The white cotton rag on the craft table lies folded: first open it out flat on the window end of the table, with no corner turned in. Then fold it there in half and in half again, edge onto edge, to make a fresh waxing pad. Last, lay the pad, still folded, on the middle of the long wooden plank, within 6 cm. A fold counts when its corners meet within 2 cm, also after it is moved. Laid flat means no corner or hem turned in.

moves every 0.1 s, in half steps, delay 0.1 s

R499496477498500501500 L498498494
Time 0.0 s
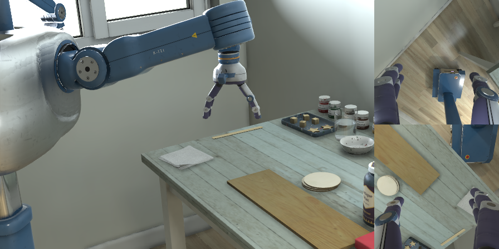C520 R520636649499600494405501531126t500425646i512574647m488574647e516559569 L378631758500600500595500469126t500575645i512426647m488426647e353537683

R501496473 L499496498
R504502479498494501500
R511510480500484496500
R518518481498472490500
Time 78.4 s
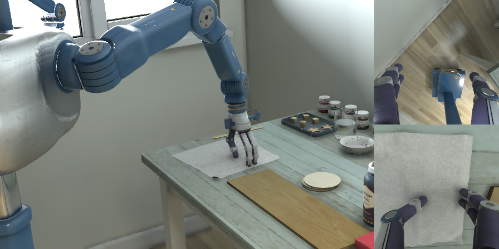C520 R527683680503600495553494415064t500473645i512554648m488554649e497561636 L378631758500600500595500469126t500575645i512426647m488426647e353537683

Rt500497501i500503498m500504498
R502498490i500494498m500495498
R502490490i500492499
R502476495i500489499m500491499
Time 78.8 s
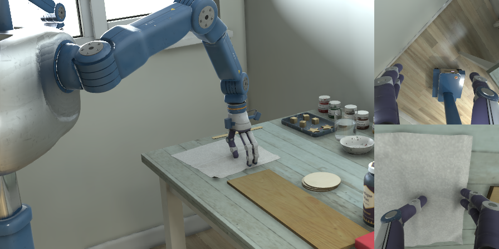C520 R528683680503600494553494415064t500472645i512553647m488554647e497561636 L378631758500600500595500469126t500575645i512426647m488426647e353537683

R504458500i500488500m500489500
R506450504500486500500i500488500m500488500
R507454506502466504500i500488500m500488500
R510468513504450505500i500488500m500488500
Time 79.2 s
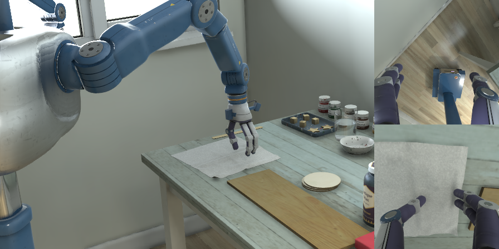C520 R528675682503600495559494420053t500470646i512539647m488542647e497556634 L378631758500600500595500469126t500575645i512426647m488426647e353537683

R515480520506438504500i500495500m500489500
R517490525506434504500i500495500m500495500
R516494528506434504500t500501500i500499500m500499500
R515496529508432503500t500500499i500497500m500498500
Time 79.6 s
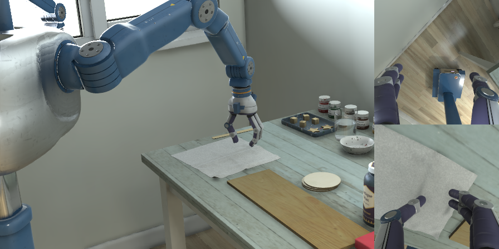C520 R531672687501600499586499448044t500470646i512532647m488531647e497556634 L378631758500600500595500469126t500575645i512426647m488426647e353537683

R515498529509432500500t500500499
R516498526509434500500t500499500
R516496526509434500500
R516496526510434498500
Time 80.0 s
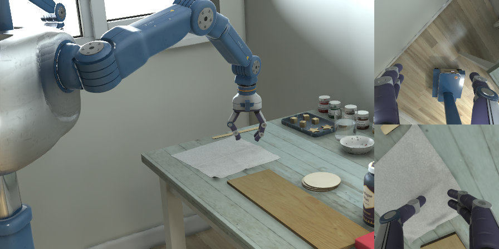C520 R535672696497600505600503502042t500470645i512529647m488530647e496562637 L378631758500600500595500469126t500575645i512426647m488426647e353537683

R513496525511434495500
R511498519511444495500
R507498512510458493500
R503496501507474495500
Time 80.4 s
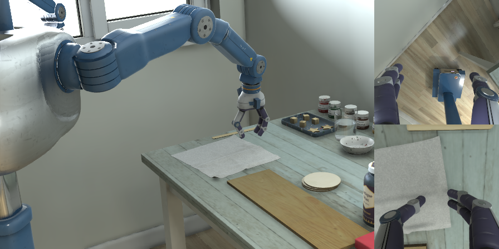C520 R538673703495599511589499545043t500469645i512529647m488530647e496568639 L378631758500600500595500469126t500575645i512426647m488426647e353537683

hold
R500496489
hold
hold
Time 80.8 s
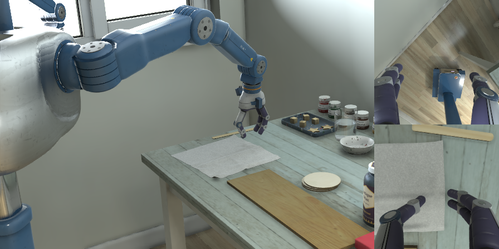C520 R538672704496599513585496552043t500469645i512529647m488530647e496569640 L378631758500600500595500469126t500575645i512426647m488426647e353537683

R494504487497500499500
R494516485490500498500
R490526482483500496500
R490528482480502498500
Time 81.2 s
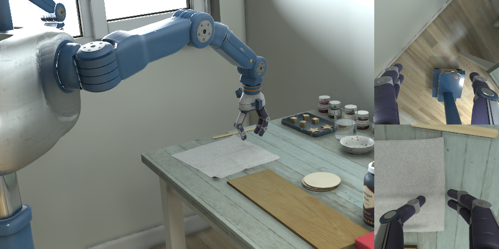C520 R539675704497600509585498553043t500469645i512529647m488530647e495572641 L378631758500600500595500469126t500575645i512426647m488426647e353537683

R486522482484500498500
R481514478
R483502477
hold
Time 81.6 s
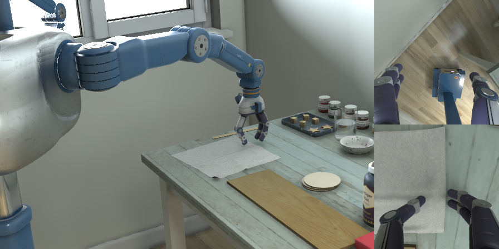C520 R539679705499600501585501553043t500469645i512529647m488530647e492583644 L378631758500600500595500469126t500575645i512426647m488426647e353537683

hold
hold
hold
hold
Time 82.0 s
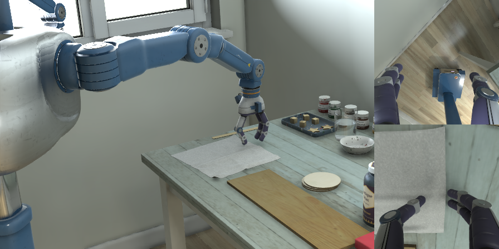C520 R539679705499600501585500553043t500469645i512529647m488530647e492583644 L378631758500600500595500469126t500575645i512426647m488426647e353537683

hold
R482498473 L498502494
R482500473e491550504 L498512494e509564526
Re493554505 L498522494e509574526
R487502475e492560506 L498528494e509582525
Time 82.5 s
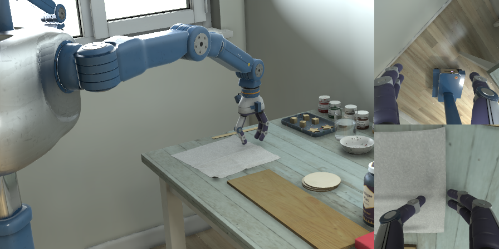C520 R539678705499600502585500553043t500469645i512529647m488530647e492581644 L378631758500600500595500469126t500575645i512426647m488426647e353538683

R486502478e492562508 L498528496e509582526
R486504478e491564508 L498528494e509582526
Re491564508 L499522494e509576526
Re491564510 L499516494e509570526
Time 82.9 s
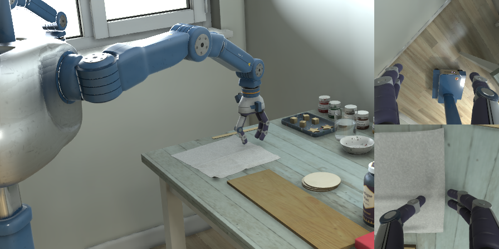C520 R539678705499600502585499553043t500469645i512529647m488530647e492582643 L378639758500600500595500469126t500575645i512426647m488426647e353545683

R486504478
L498500494
hold
hold
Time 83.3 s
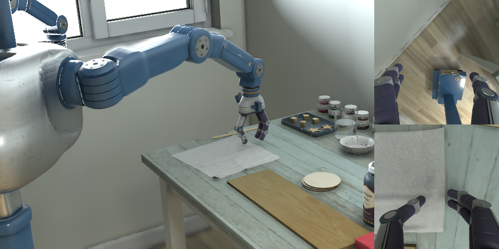C520 R539678705499600502585500553043t500469645i512529647m488530647e493583643 L378641758500600500595500469126t500575645i512426647m488426647e353548683

hold
R489516479498502501500
R489530479500502500500
R489532479
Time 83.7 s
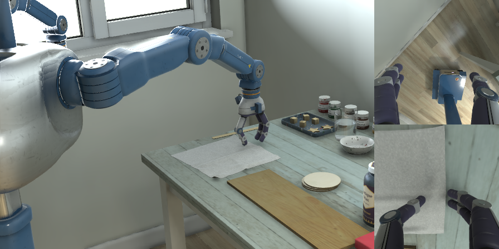C520 R539679705499600502585500553043t500469645i512529647m488530647e493583643 L378641758500600500595500469126t500575645i512426647m488426647e353548683

R489524481502500499500
R489512481
R489506479500502500500
hold
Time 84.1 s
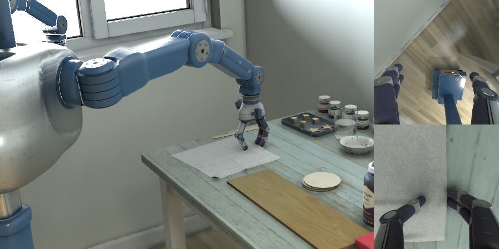C520 R539684705500600504585498553042t500470645i512529647m488529647e493586643 L378641758500600500595500469126t500575645i512426647m488426647e353548683

hold
R489506481t500504501i500495500m500495500
R487506480499500498500m500495500
R487506480t500504500i500495500m500495500
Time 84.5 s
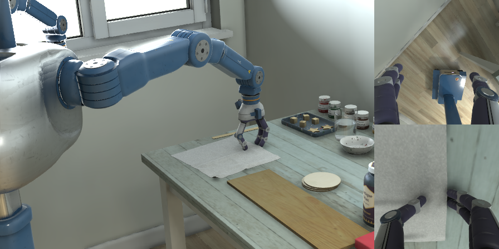C520 R539684704500600504585498553038t500472645i512527647m488527647e493585643 L378641758500600500595500469126t500575645i512426647m488426647e353548683

R489506481t500505500i500495500m500495500
R490504482501502497500t500505500i500495500m500495500
R490502482i500495500m500495500
Rt500504501i500495500m500495500
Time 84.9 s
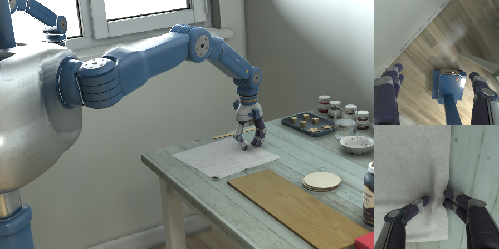C520 R537684703501600504585497553025t500479645i512521647m488521647e493582643 L378641758500600500595500469126t500575645i512426647m488426647e353548683

R494502487501502497500t500503501i500495500m500495500
R494502485t500503501i500495500m500495500
R494502485501500497500t500504501i500495500m500495500
R494502485500500496500t500504501i500495500m500495500
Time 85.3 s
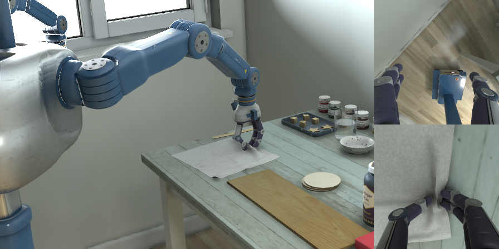C520 R536684703501600505585496553014t500484645i512515647m488516647e493579642 L378641758500600500595500469126t500575645i512426647m488426647e353548683

R494502487t500504501i500495500m500494500
R495502489503502497500t500504501i500495500m500494500
R497502488503502497500t500504501i500495500m500494500
Rt500504501i500495500m500494500
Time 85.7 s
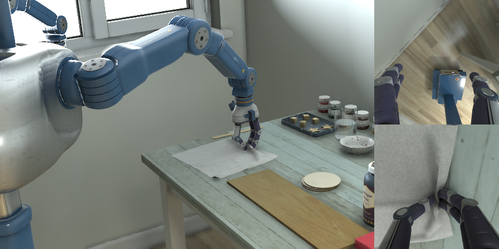C520 R534684702503600507585494553002t500491645i512510647m488510647e493576642 L378641758500600500595500469126t500575645i512426647m488426647e353548683

Rt500504500i500494499m500494499
Rt500505500i500494499m500493499
Rt500501500i500494500m500493499
Ri500496499m500496499
Rt500506497i500494497m500494497
R498492490496500500500t500511496i500492496m500491496
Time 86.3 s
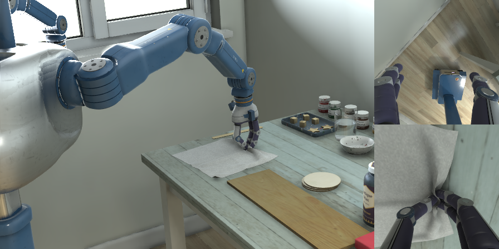C520 R534683702504600507585493553000t500493646i512506648m488506648e493575641 L378641758500600500595500469126t500575645i512426647m488426647e353548683

R497478488494500501500t500513494i500490495m500489495
R495464489494502502500
R492456486494502502500
R492456486494502502500
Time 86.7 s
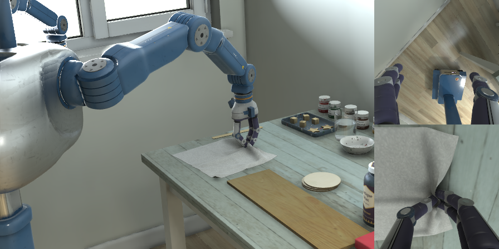C520 R534680702502600504585496553000t500493646i512506647m488506648e492573641 L378641758500600500595500469126t500575645i512426647m488426647e353548683

R494464487494500502500
R498478490
hold
hold
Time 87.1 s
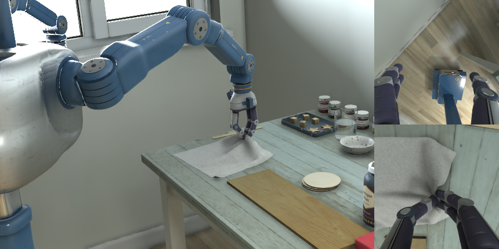C520 R533673701501600501585499553000t500493646i512506647m488506648e492569640 L378641758500600500595500469126t500575645i512426647m488426647e353548683

hold
hold
hold
R486488482
R468476470
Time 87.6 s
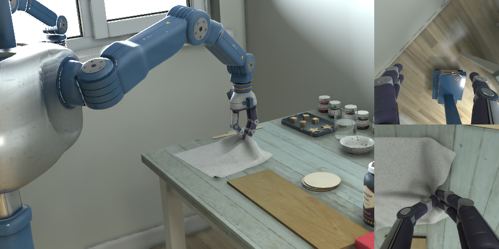C520 R533673701501600500585499553000t500493646i512506647m488506648e492569640 L378641758500600500595500469126t500575645i512426647m488426647e353548683

R452462460
R441456456
R434466453
R430484450
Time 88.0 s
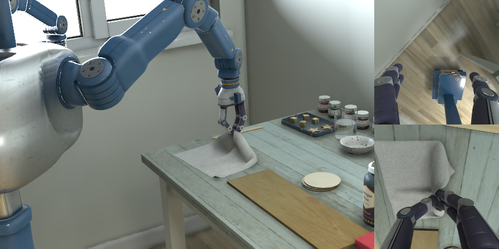C520 R523667695501600501585499553000t500493646i512506647m488506648e491556634 L378641758500600500595500469126t500575645i512426647m488426647e353548683

R430510450
R436530454
R451540462
R468540472
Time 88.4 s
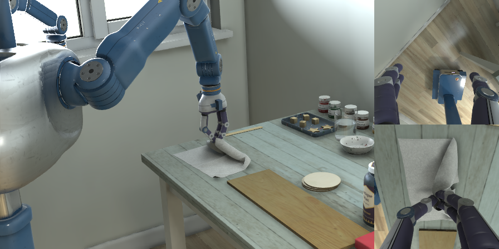C520 R507669685501600501585499553000t500493646i512506647m488506648e489548630 L378641758500600500595500469126t500575645i512426647m488426647e353548683

R478540479
R482542479
R486540482
R489536485
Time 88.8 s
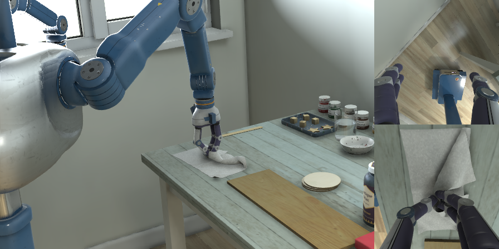C520 R502677682501600500585499553000t500493646i512506647m488506648e488551633 L378641758500600500595500469126t500575645i512426647m488426647e353548683

R495520489
hold
R500498491
hold
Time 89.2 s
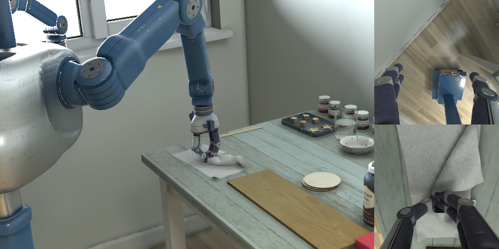C520 R501683681501600500585499553000t500493646i512506647m488506648e488554636 L378641758500600500595500469126t500575645i512426647m488426647e353548683

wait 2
R501496493t500510495i500492496m500491495
R501492493t500502498i500500498m500499498
R501474493t500492499i500508499m500508499
R501458493499498498500t500489500i500511500m500511499
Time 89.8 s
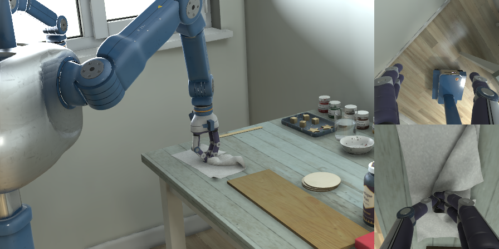C520 R501682681500600500585499553000t500493646i512506647m488506647e488553636 L378641758500600500595500469126t500575645i512426647m488426647e353548683

R503458492499488498500t500488500i500511500m500511499
R503468492499476498500t500494500i500506500m500506500
R505474496500468500500t500498500
R507478501500464500500
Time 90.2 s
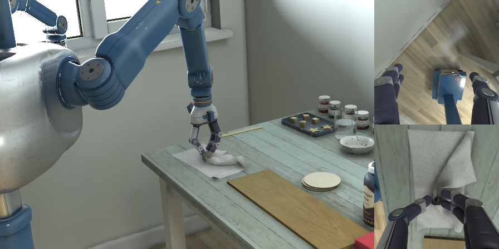C520 R501675681501600501580499561018t500482645i512517646m488517646e487548632 L378641758500600500595500469126t500575645i512426647m488426647e353548683

R511482506499464498500
R512486508497464499500
R513492510497464499500
R514494511500464500500
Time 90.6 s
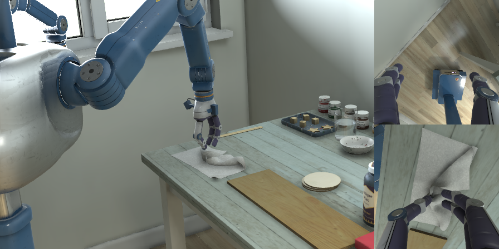C520 R503671683501600500560499580018t500482645i512517646m488517646e487547631 L378641758500600500595500469126t500575645i512426647m488426647e353548683

R516496513500464500500
R516496513499464498500
R514496511499466498500
R514494511500466500500
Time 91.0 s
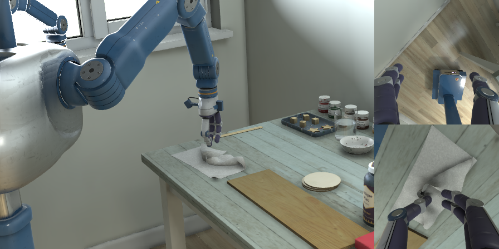C520 R506671687501600500537500593018t500482645i512517646m488517646e487549633 L378641758500600500595500469126t500575645i512426647m488426647e353548683

R512496508500472500500
R510498502499480498500
R506498499499488498500
hold
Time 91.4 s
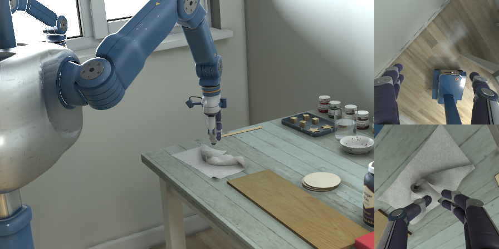C520 R508671690501600500516500599018t500482645i512517646m488517646e486551635 L378641758500600500595500469126t500575645i512426647m488426647e353548683

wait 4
R501496493
hold
hold
R501498493
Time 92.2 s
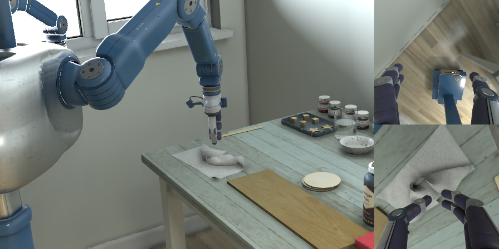C520 R508670691501600500514500599018t500482645i512517646m488517646e486551635 L378641758500600500595500469126t500575645i512426647m488426647e353548683

hold
R501500493
R501516493500502500500t500504499i500498499m500497499
R504536494500504500500t500500501i500501500m500501500
R504548494t500503499i500498499m500498499
R504550494t500506498i500495499m500495499
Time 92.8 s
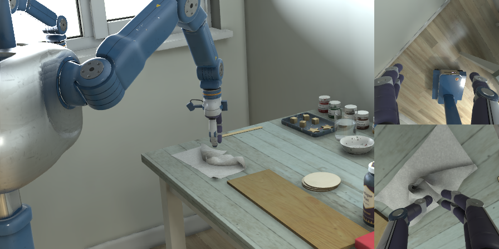C520 R508674690501600500515500599015t500484645i512517646m488516646e487554637 L378641758500600500595500469126t500575645i512426647m488426647e353548683

R502540495t500499500i500499501m500500501
R501526493m500501501
R501512493t500496501i500502501
hold
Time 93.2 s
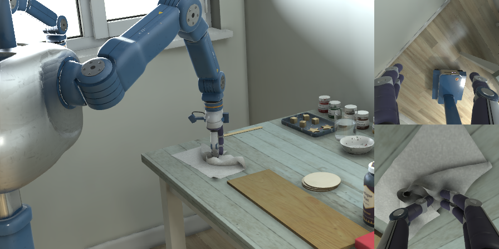C520 R509684691500600500516500599013t500484645i512514646m488514646e487560640 L378641758500600500595500469126t500575645i512426647m488426647e353548683

Ri500503501
Rt500499501m500503501
R500502489t500492501i500510501m500510501
R498502475t500477501i500525501m500525501
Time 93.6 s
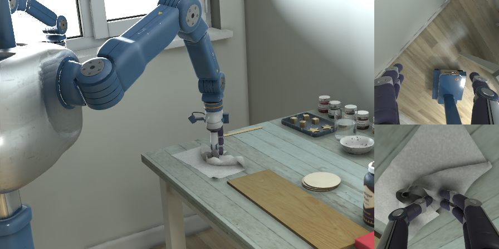C520 R509684691501600500515500599013t500484645i512514646m488514646e487560640 L378641758500600500595500469126t500575645i512426647m488426647e353548683

R497504458t500461499i500541499m500541499
R495504448t500448495i500554495m500554495
R496504445497502499500t500440488i500562488m500561488
R497504447t500460491i500550486m500549486
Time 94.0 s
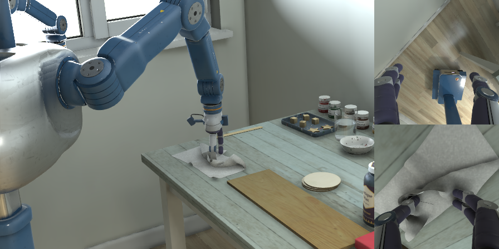C520 R508684684501600501515499599083t500449645i512548646m488549646e490558636 L378641758500600500595500469126t500575645i512426647m488426647e353548683

R496500450t500489499i500520495m500517496
R496496465t500508506i500490507m500490507
R499494477t500512507i500480511m500482511
R499490472t500509505i500484508m500486508
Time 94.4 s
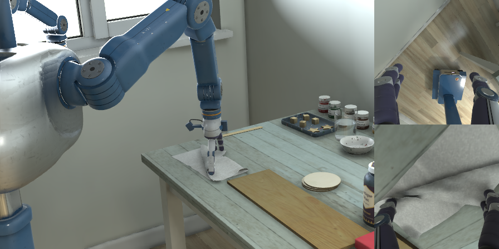C520 R507685676501600500516500599126t500416641i512590638m488588639e494556631 L378641758500600500595500469126t500575645i512426647m488426647e353548683

R496482460t500506503m500492504
R495462459i500495502m500496501
R497444462
R497440473500500500500
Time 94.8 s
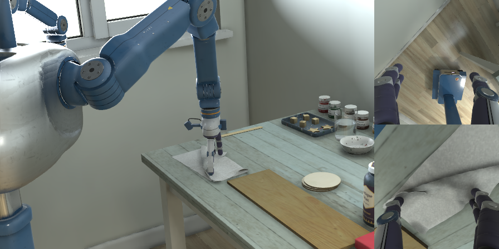C520 R506681671501600500516500599126t500425646i512574646m488574647e497552625 L378641758500600500595500469126t500575645i512426647m488426647e353548683

R498448481
R501468487
hold
R500498491
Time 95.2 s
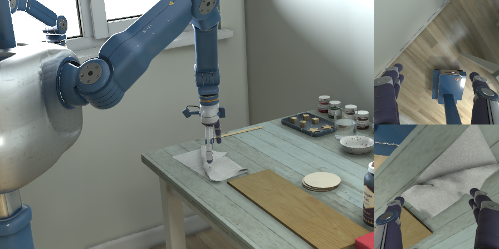C520 R505671669501600501516499599126t500426646i512573647m488573646e499547615 L378641758500600500595500469126t500575645i512426647m488426647e353548683

hold
R500498489500504500500t500504499i500494500m500494500
R503498492500516500500t500511499i500488500m500488500
R507498497500530500500i500489500m500488500
